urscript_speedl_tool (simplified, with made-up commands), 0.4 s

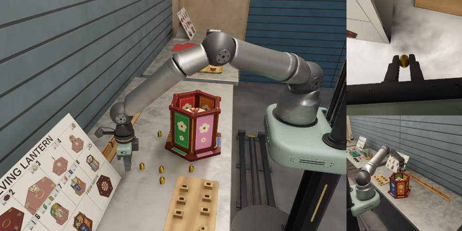R -169 654 733, 0 100 0, -6 0 100, 18. Base. Camera 1514, 0 52 86, 100 0 0

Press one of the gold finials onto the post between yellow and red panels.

speedl(in_tool([0.000, 0.004, -0.044, 0.00, 0.00, 0.00]), a=5)
rq_move(255)
set_base([0.000, 0.000, 0.000])
